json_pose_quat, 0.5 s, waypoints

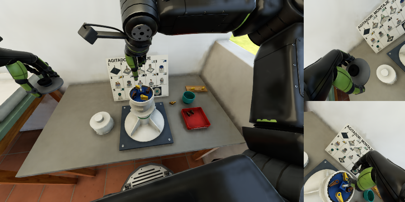R 437 -37 346, 0 0 -100, 100 4 0, 13, tips 15 27 124, 15 66 126, 7 43 74, -10 40 66, -21 39 59. L 435 258 360, 0 -1 -100, -98 17 0, 80, tips 15 -3 125, 21 -99 126, 4 -97 126, -12 -94 121, -28 -95 107. Camera 96 -18 582, 62 -16 -76, -25 -97 0
{"right": {"position": [0.437, -0.037, 0.346], "rotation": [0.000, -0.692, -0.722, 0.001], "gripper": 0.013, "thumb": [0.015, 0.027, 0.124], "index": [0.015, 0.066, 0.126], "middle": [0.007, 0.043, 0.074], "ring": [-0.010, 0.040, 0.066], "little": [-0.021, 0.039, 0.059]}, "left": {"position": [0.435, 0.258, 0.360], "rotation": [0.003, 0.643, -0.766, 0.002], "gripper": 0.080, "thumb": [0.015, -0.003, 0.125], "index": [0.021, -0.099, 0.126], "middle": [0.004, -0.097, 0.126], "ring": [-0.012, -0.094, 0.121], "little": [-0.028, -0.095, 0.107]}}

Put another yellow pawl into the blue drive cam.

{"right": {"position": [0.425, -0.030, 0.348], "rotation": [0.000, -0.545, -0.839, 0.000], "gripper": 0.012, "middle": [0.006, 0.043, 0.074], "ring": [-0.010, 0.040, 0.065]}, "left": {"gripper": 0.065, "thumb": [0.016, -0.025, 0.124], "index": [0.020, -0.090, 0.128], "middle": [0.005, -0.086, 0.125], "ring": [-0.012, -0.093, 0.122], "little": [-0.028, -0.096, 0.107]}}
